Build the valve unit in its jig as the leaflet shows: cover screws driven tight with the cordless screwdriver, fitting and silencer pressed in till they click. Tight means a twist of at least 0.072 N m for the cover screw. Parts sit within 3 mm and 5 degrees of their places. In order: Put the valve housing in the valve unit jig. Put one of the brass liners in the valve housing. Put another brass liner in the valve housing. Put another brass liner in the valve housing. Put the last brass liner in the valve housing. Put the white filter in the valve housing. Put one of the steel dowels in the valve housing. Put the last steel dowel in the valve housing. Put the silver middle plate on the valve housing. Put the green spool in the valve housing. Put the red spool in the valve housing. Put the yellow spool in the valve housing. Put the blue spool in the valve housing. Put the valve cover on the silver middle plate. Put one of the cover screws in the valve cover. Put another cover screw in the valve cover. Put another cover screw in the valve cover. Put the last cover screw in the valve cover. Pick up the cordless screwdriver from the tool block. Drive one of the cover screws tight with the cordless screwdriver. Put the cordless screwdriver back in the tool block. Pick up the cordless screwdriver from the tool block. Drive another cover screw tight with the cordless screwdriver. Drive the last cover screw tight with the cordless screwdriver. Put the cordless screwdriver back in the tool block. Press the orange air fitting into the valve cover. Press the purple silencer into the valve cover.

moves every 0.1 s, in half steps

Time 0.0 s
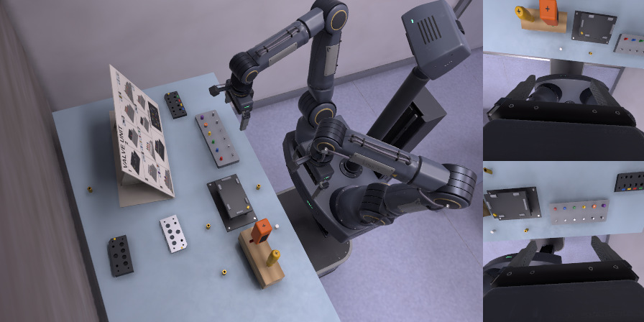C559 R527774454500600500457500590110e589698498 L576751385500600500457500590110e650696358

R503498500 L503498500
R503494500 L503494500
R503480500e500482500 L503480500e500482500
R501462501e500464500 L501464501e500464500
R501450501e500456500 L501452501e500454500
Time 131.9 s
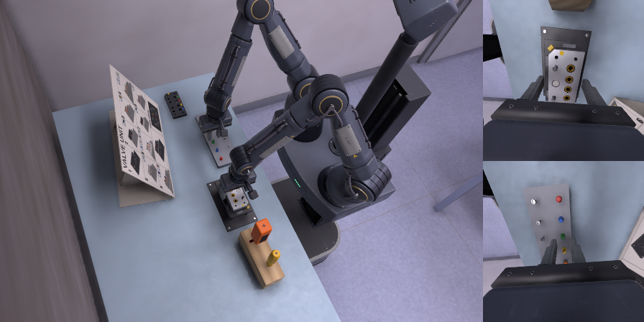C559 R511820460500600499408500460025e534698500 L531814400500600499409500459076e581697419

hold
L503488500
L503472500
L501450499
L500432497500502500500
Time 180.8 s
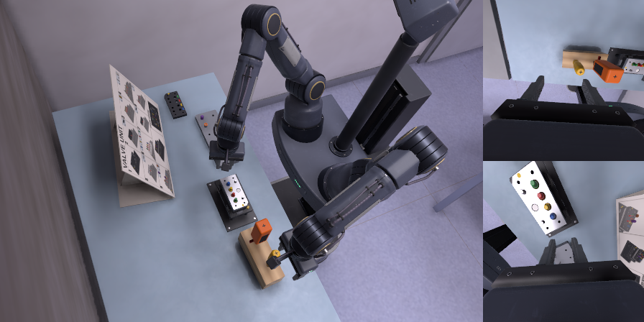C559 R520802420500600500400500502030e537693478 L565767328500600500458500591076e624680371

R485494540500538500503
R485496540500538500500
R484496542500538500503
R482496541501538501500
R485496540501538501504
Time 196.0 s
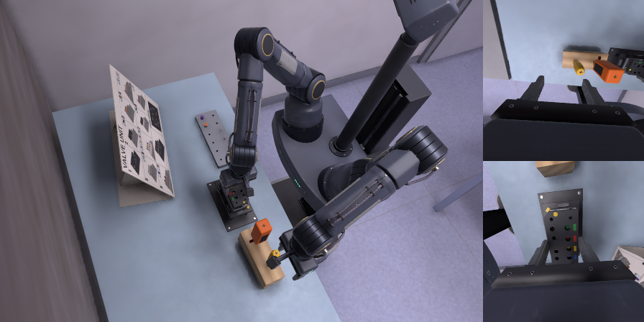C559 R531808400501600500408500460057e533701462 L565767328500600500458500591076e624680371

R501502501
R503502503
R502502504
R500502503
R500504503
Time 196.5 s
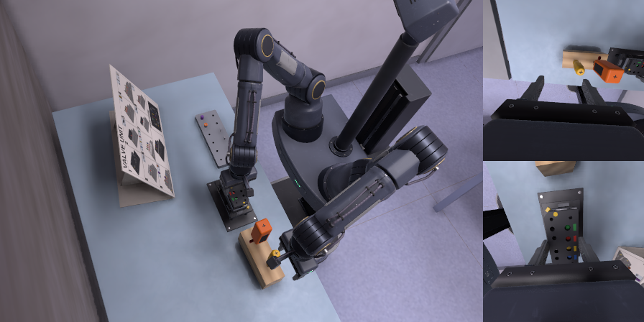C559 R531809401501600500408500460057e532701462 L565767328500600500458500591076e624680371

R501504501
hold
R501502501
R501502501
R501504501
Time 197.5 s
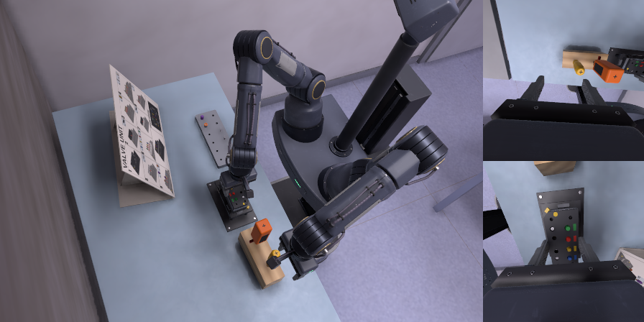C559 R531811400500600499408500460057e532702461 L565767328500600500458500591076e624680371

hold
R501504501
hold
hold
R501498501 L501496501
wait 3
R501500501500500500518
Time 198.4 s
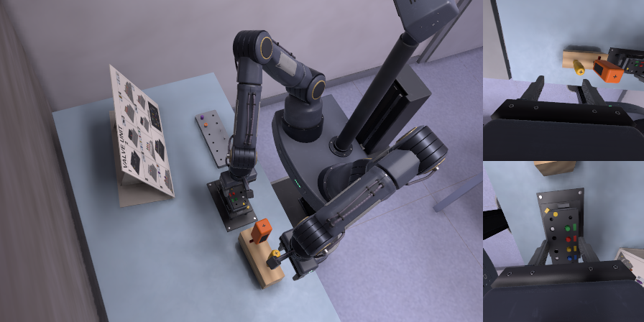C559 R531811400500600500408500460057e532702461 L565767328500600500458500591076e624680371

hold
hold
hold
hold
hold
R502488504
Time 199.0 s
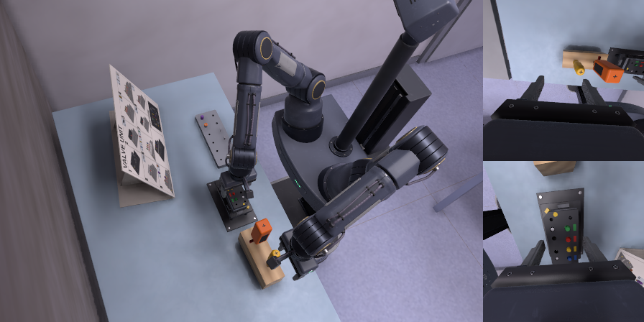C559 R531811400501600500408500460075e532702461 L565767328500600500458500591076e624680371

R500476506501500501496
R501458514
R501446525499498501482
R496460555
R491484584500500500482
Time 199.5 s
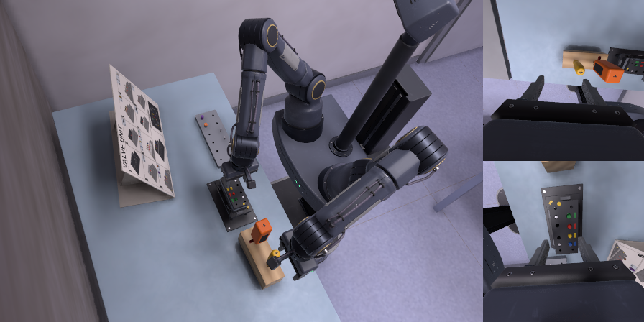C559 R531801406499600499409499459057e536696469 L565767328500600500458499591076e624680371

R489500601
R494508602500498500491
R500516595
R503524595500500500493
R506534589
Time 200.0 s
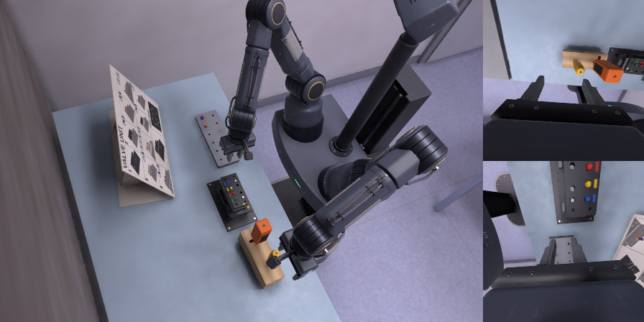C559 R529805432500600499409499459028e540691487 L565767328500600500458500591076e624680371

R508546583501500499497
R509558568
R506562546501500501500
R504550528
R502530513
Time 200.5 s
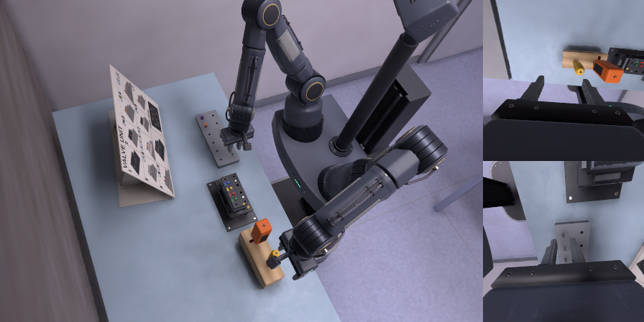C559 R531819447500600500409500459025e537694488 L565767328500600500458500591076e624680371

R502516504
R501504501
hold
hold
R501506499500500500503
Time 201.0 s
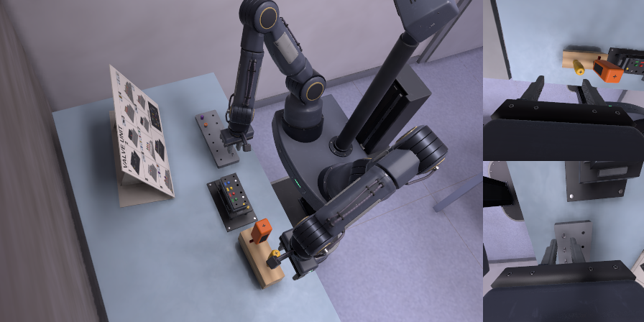C559 R531821447499600500409500459025e535694487 L565767328500600500458500591076e624680371

R501514499500500500497
R500524497
R500530497
R501526499
R501518499
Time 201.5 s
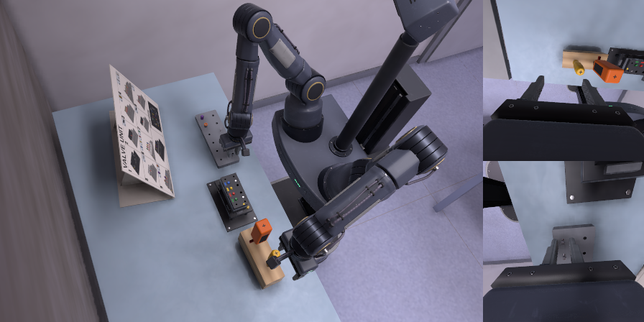C559 R530827447500600500409500459022e531698481 L565767328500600500458500591076e624680371

hold
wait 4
R501500501500500500478
hold
hold
hold
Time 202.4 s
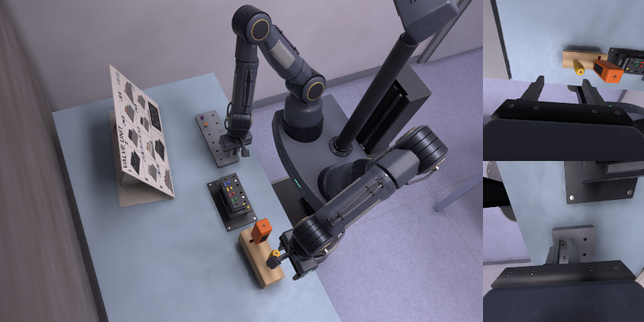C559 R530828446500600500409500459009e531699480 L565767328500600500458500591076e624680371

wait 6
R503500500
hold
hold
hold
R501494501
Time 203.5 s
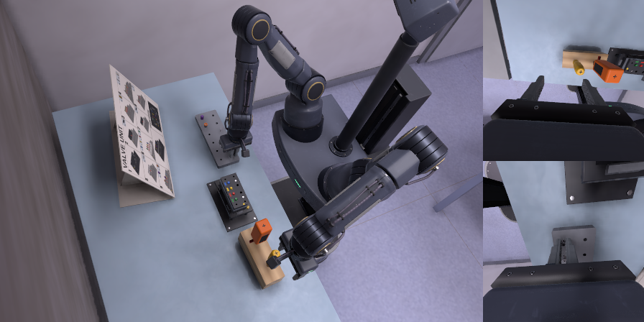C559 R530828446499600500409500459008e531699479 L565767328500600500458500591076e624680371

R501482501
R501464501
R503448500
R500432492
R495422479
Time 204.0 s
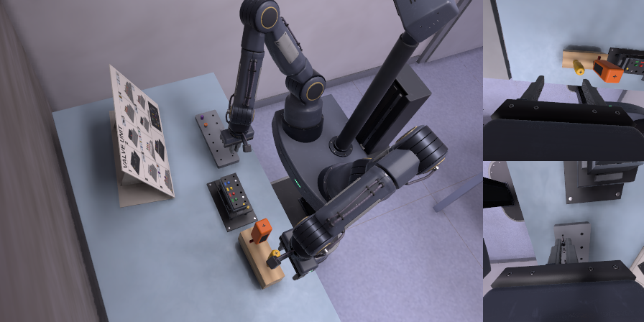C559 R530818446499600500409499459008e537693488 L565767328500600500458500591076e624680371

R488424462
R486436450
R489442438
R493450434
R503458425
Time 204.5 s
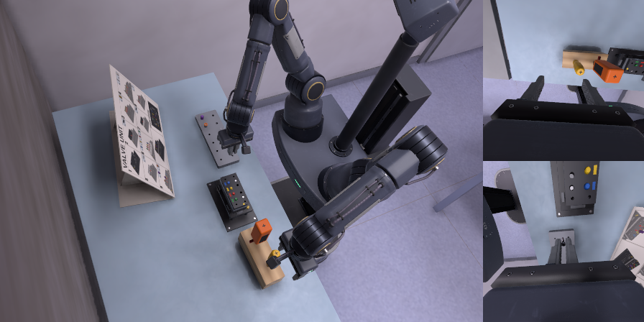C559 R527800432500600500409500459008e542690489 L565767328500600500458500591076e624680371

R515470421
R524482417
R527492417
R531498418
R533500419e484520437
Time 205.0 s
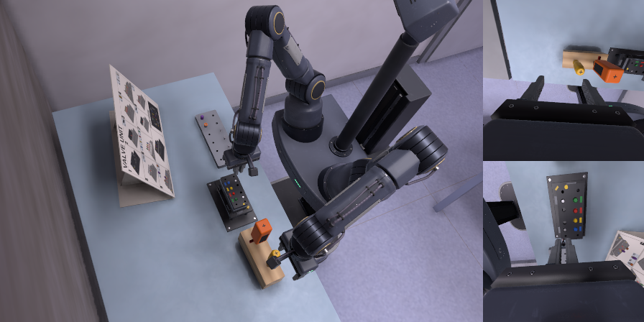C559 R533796410500600501409500459008e539693474 L565767328500600500458500591076e624680371

R534500420e490522437
R532502423
R527508438
R519516452
R510522474
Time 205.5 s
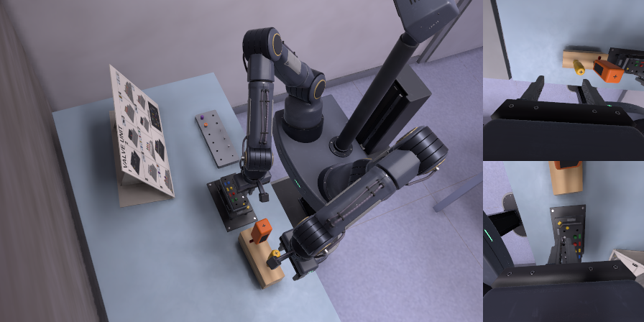C559 R540798391500600501409500459008e538698458 L565767328500600500458500591076e624680371

R505520491
R501510501
R502502504
hold
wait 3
R500500503499500501500
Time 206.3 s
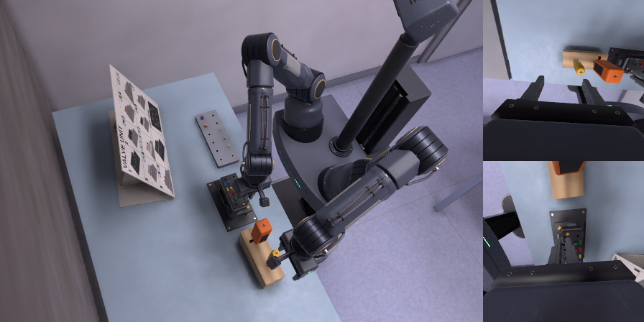C559 R541801390500600500409500459008e537699456 L565767328500600500458500591076e624680371

R499502501497500503500
R499504501497500506500
R499504501497500506500
R499502501497500506500
R497502500499500504500
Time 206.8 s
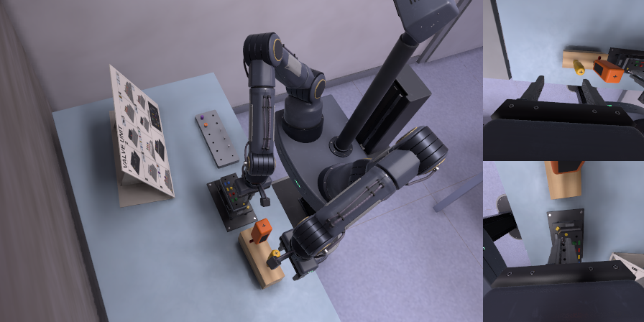C559 R540802390495600498409495459008e539699455 L565767328500600500458500591076e624680371

R499500501499500504500
R500500503
hold
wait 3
R502498504
R504498504499500501500
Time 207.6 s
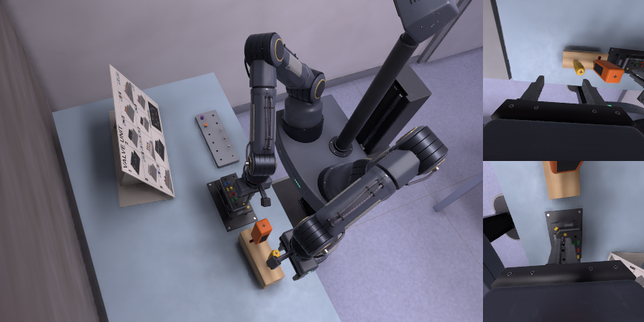C559 R540802390494600498409493459008e539698455 L565767328500600500458500591076e624680371

R504500504
R503502503499500501500
R500502503
R500504503
R500504503
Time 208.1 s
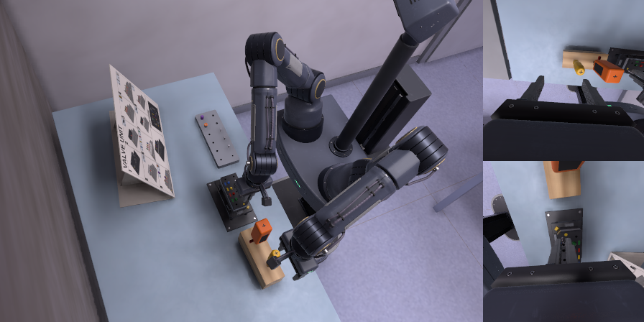C559 R540803390493600497409492459008e540698455 L565767328500600500458500591076e624680371

R501504501
hold
R501502501
R500504503
hold
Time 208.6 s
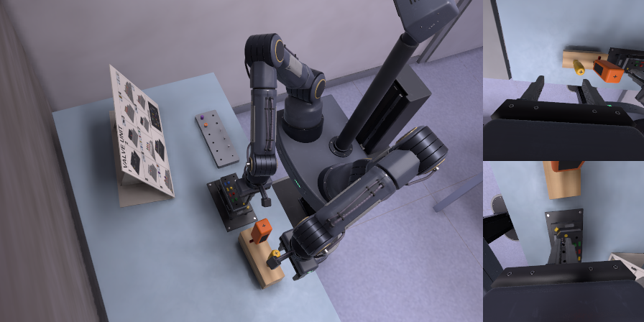C559 R540804390493600497409492459008e539699454 L565767328500600500458500591076e624680371

R502502504
R503502503
R501504501
hold
R500502500
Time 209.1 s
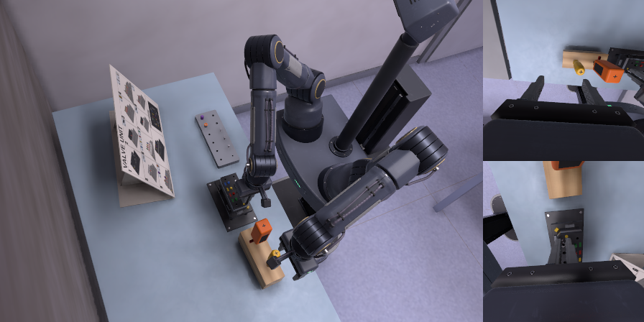C559 R540805390493600497409492459008e539699454 L565767328500600500458500591076e624680371

R501502501
R500504503
R500504503
R500504503
R500504503
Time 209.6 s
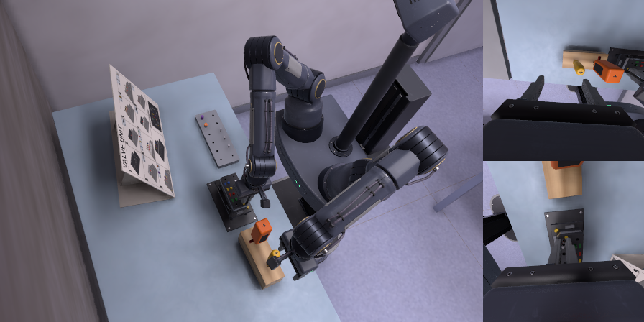C559 R540807390493600497409492459008e539699453 L565767328500600500458500591076e624680371

R501504501
R501504501
hold
R503502503
hold
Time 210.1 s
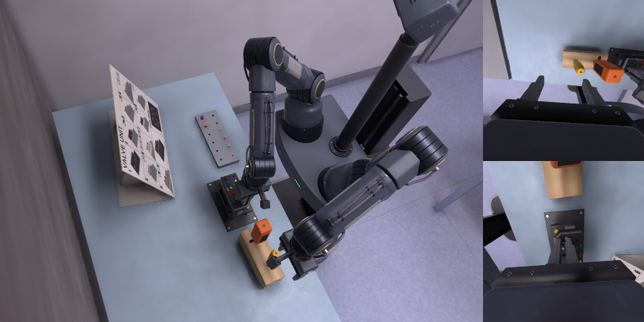C559 R540808390493600497409492459008e539700453 L565767328500600500458500591076e624680371

hold
hold
R501498501500500500514
R501498501500500500509
hold
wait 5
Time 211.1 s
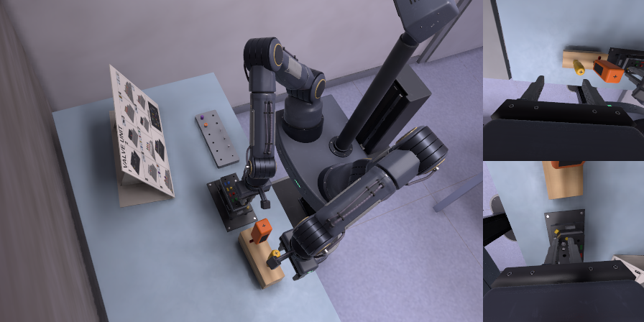C559 R540808390493600497409492459017e539700453 L565767328500600500458500591076e624680371

R500490503
R500478506
R497466521
R492462539500500497503
R483474563501500496500
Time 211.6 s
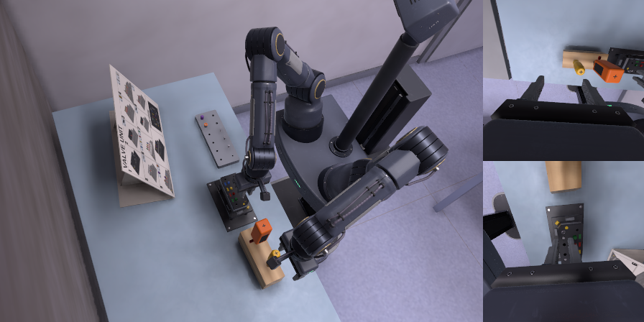C559 R539801395494600497409493459017e539697459 L565767328500600500458499591076e624680371

R476488583501500496505
R473498595501500496500
R475502596503500494507
R476504595503500494500
R478506596503500494500
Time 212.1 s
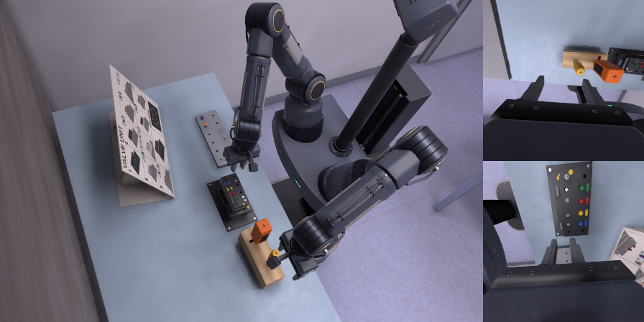C559 R532801420498600498409498459024e539692478 L565767328500600500458500591076e624680371

R482512594
R485520594
R490530591501500499500
R492538590
R493542585
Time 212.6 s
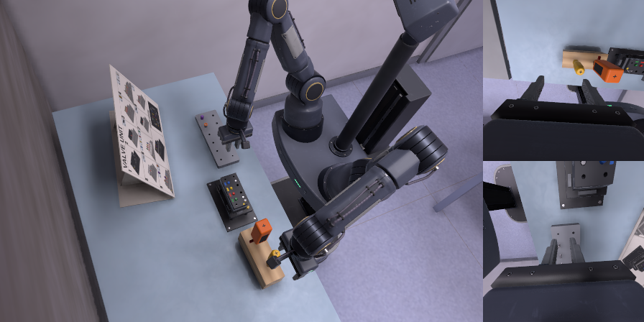C559 R528809444500600499409500459024e542691492 L565767328500600500458500591076e624680371

R493546582
R496552561
R499558537
R499546518
R500530508
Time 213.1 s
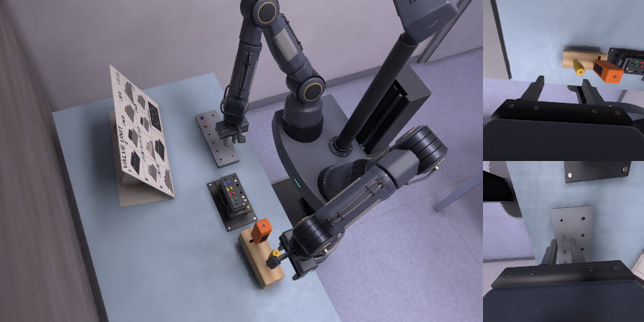C559 R526822455501600499409500459024e536695493 L565767328500600500458500591076e624680371

hold
hold
hold
R501500501
hold
R501504501
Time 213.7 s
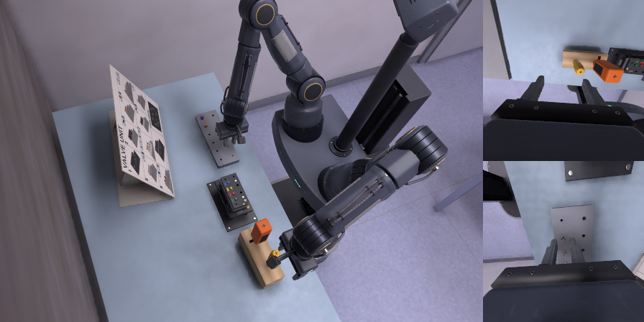C559 R526823456500600499409500459024e535695492 L565767328500600500458500591076e624680371

R500510503500500500503
R500518503500500500503
R499522501501500501503
R501520501501500501503
R501514501499500501497
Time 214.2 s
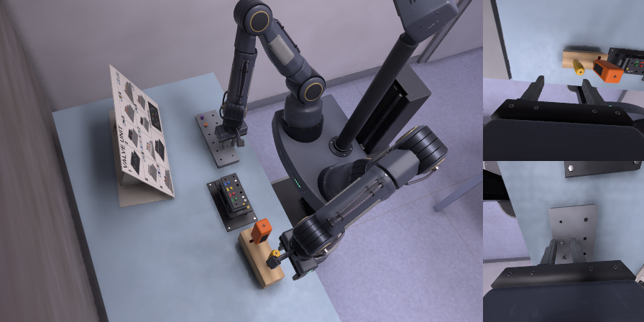C559 R526828456500600500409500459027e532698488 L565767328500600500458500591076e624680371

hold
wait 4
R501500501500500500478
hold
hold
hold
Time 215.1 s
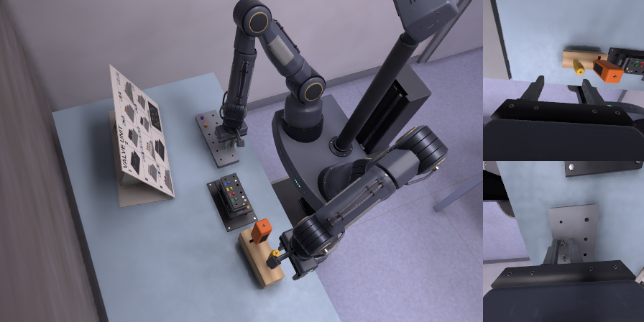C559 R526829456500600499409500459012e531698488 L565767328500600500458500591076e624680371

hold
hold
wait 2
R503490500
R503478500
R501460501
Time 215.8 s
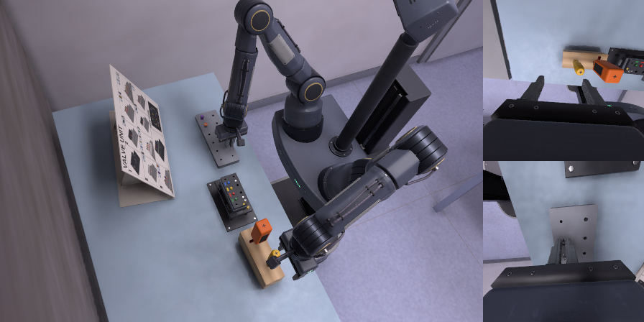C559 R526826456500600499409500459008e533697489 L565767328500600500458500591076e624680371

R500446500
R498434490
R494428473
R489436452
R484446434
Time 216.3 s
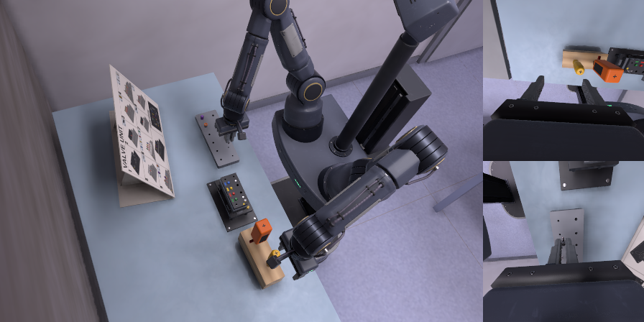C559 R525810450500600499409499459008e543690497 L565767328500600500458500591076e624680371

R482454424
R484458423
R486460420
R490462416
R500472414e474514455
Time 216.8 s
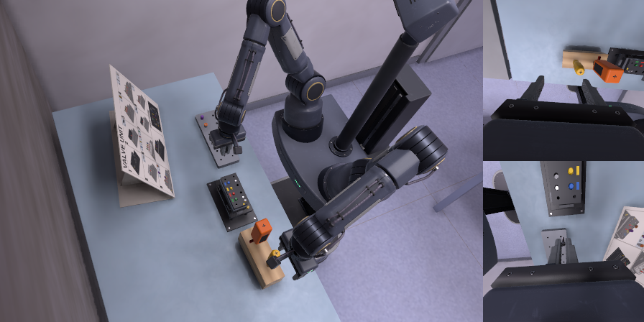C559 R521799429500600500409500459008e540691488 L565767328500600500458500591076e624680371

R509480413
R520488415
R530492416
R533494416
R531496418
